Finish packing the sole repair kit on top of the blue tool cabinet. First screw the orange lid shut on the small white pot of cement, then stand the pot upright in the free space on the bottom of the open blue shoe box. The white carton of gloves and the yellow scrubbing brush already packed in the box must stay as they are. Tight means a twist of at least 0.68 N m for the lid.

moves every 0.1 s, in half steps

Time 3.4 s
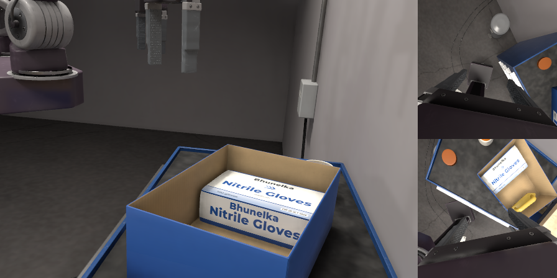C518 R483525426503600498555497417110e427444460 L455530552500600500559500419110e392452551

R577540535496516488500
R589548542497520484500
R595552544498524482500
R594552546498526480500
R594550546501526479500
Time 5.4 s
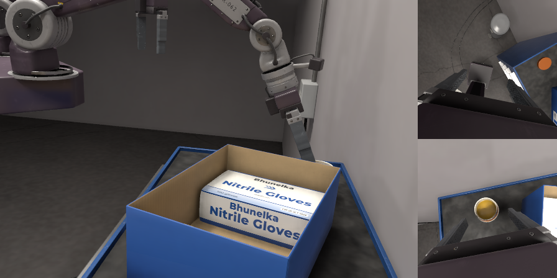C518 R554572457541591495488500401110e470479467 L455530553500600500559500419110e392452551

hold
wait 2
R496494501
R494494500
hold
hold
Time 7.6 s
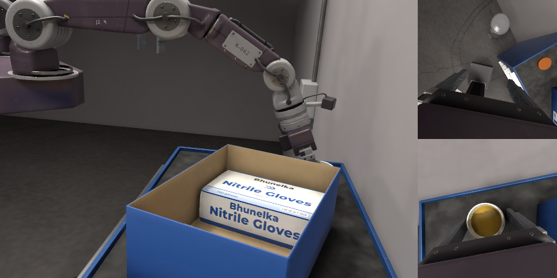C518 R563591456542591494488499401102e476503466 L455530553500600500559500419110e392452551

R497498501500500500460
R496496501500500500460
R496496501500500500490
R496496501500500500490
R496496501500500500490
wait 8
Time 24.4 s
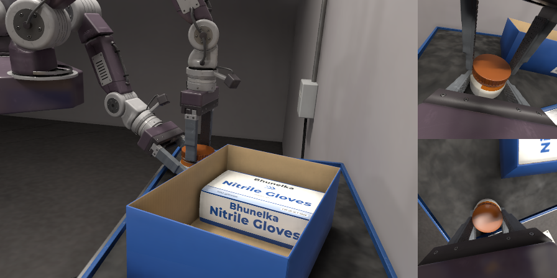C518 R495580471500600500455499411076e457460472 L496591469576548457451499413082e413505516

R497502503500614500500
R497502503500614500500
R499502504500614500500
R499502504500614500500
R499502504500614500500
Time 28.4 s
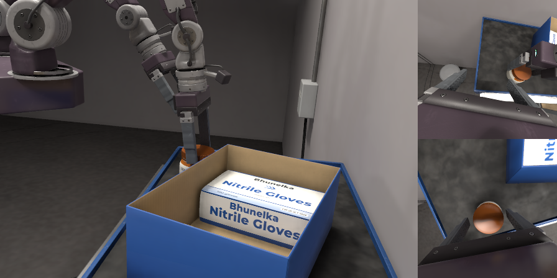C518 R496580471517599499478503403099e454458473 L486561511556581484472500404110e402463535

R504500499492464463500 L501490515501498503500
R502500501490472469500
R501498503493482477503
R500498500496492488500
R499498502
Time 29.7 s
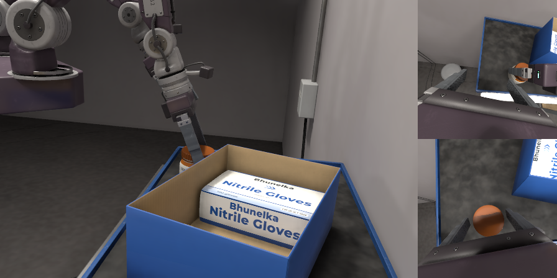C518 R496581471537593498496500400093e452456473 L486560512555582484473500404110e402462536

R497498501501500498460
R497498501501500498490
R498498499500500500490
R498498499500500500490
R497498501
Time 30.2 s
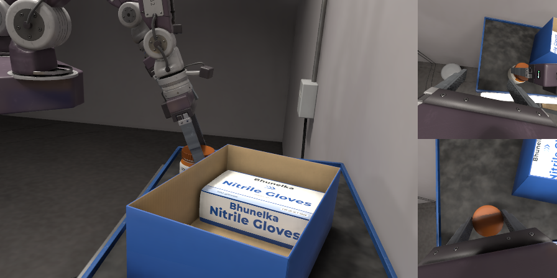C518 R496581471537593499496500400077e452456473 L486560512555582484473500404110e402462536

hold
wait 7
R497490501
R497478501
R497456497
R498434493500502500500 L496498501
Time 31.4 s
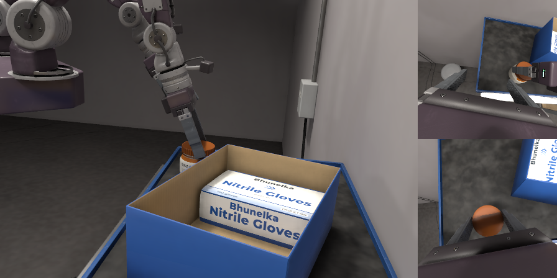C518 R497576471537593499497500400077e448453473 L486560512555582484473500404110e402462536

R498412487498504499500
R501400479498506499500
R502400471501512498500
R506410460501516498500
R510432440500526500500
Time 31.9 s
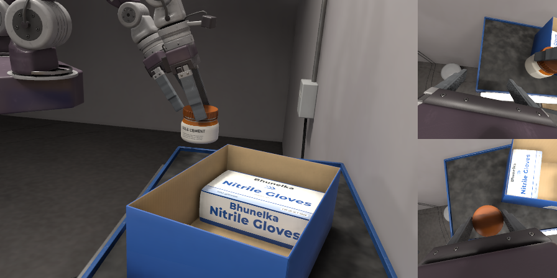C518 R497552464537593496488500401077e428443472 L486560512555582484473500404110e402462536

R513454420498536499500
R518474400498542499500
R518488388498548499500
R516496383498550499500
R516496383498548499500
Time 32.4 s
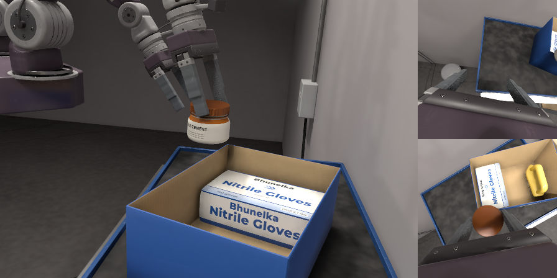C518 R502546438532593483452500413077e431444466 L486560512555582484473500404110e402462536

R513496384496546499500
R513496384496544499500
R514500388499540497500
R513508396499536497500
R513520409496528499500
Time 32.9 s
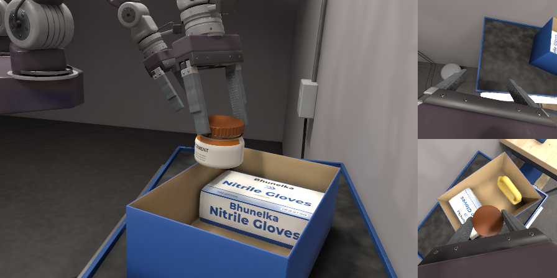C518 R506547408523593472422500437077e441452454 L486560512556582484473500404110e402462536

R512530424496520499500
R508536441498514499500
R503536456498508499500
R502528471499506497500
R500516483
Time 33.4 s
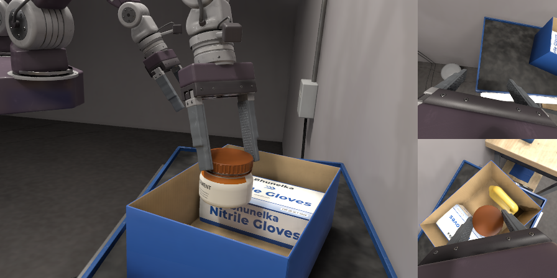C518 R508557393519593468415500447077e448461446 L486560511555582484473500404110e402462536

R498506493
hold
hold
R497504501
R497512501
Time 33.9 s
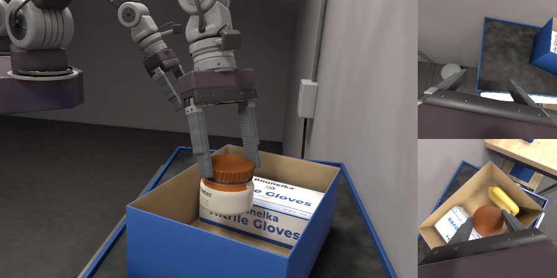C518 R508559392520593468415500447077e449462445 L486560512555582484473500404110e402462536

R496526499
R496540499
R498550499
R499554502
R499554502
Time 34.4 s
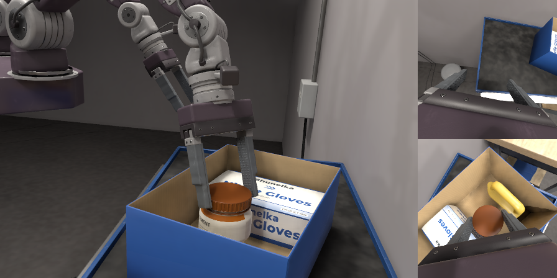C518 R508572391520593468415500447077e453468442 L486560512555582484473500404110e402462536

R497548503
R497534503
R497522503
R497510503
R496504501
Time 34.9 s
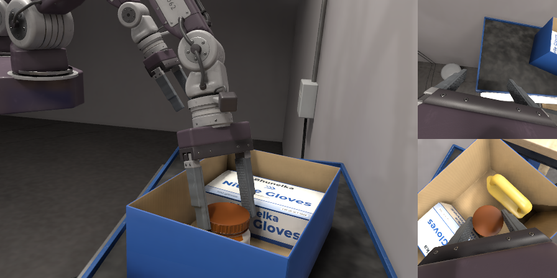C518 R508580392520593468415500447077e456473440 L486560512555582484473500404110e402462536

hold
hold
hold
R497498501
hold
hold
hold
R497496501
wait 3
R497498501500500500514
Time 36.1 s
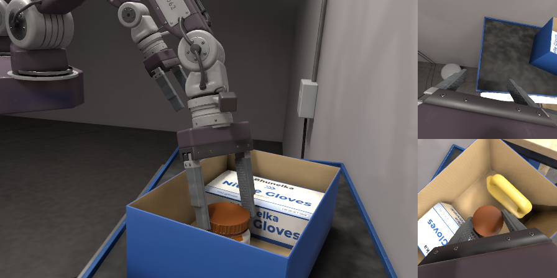C518 R508580392520593468415500447077e456473440 L486560512555582484473500404110e402462536

R497498501500500500512
hold
hold
R497496503
R495490502
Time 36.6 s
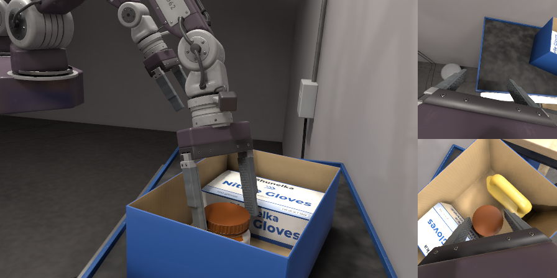C518 R508579392520593468415500447089e456473440 L486560512555582484473500404110e402462536

R492480504
R487458508
R480434514500500500507
R471418524
R460412530500500500514
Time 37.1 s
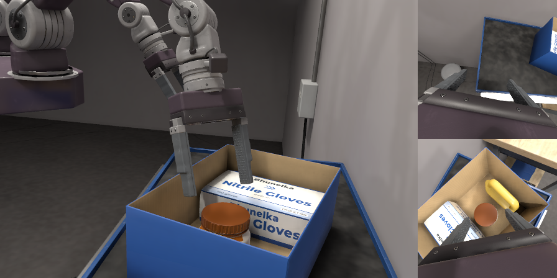C518 R503564395520593468415500447103e449463444 L486560512555582484473500404110e402462536

R453408537
R453412537501500503503
R463432527
R477456517
R488478509
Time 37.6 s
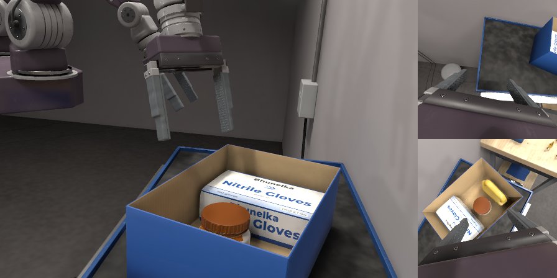C518 R495547402520593468415500447106e436449454 L486560512555582484473500404110e402462536

hold
hold
hold
hold
hold
hold
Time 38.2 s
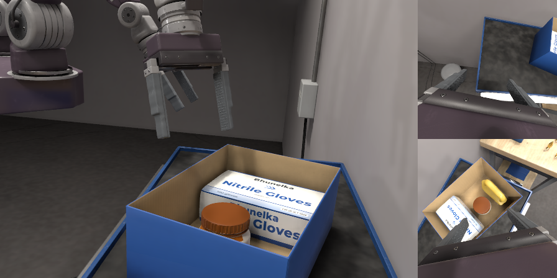C518 R494546402519593468415499447106e436449454 L486560512555582484473500404110e402462536

hold
hold
hold
hold
hold
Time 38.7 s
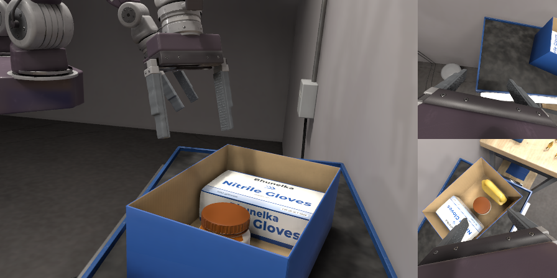C518 R495546402519593468415499447106e436449454 L486560512555582484473500404110e402462536

hold
hold
hold
hold
hold
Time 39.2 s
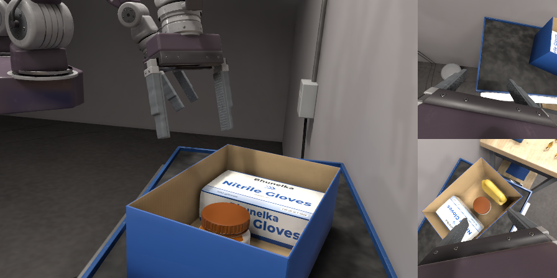C518 R494546402519593468415499447106e436449454 L486560512555582484473500404110e402462536

done
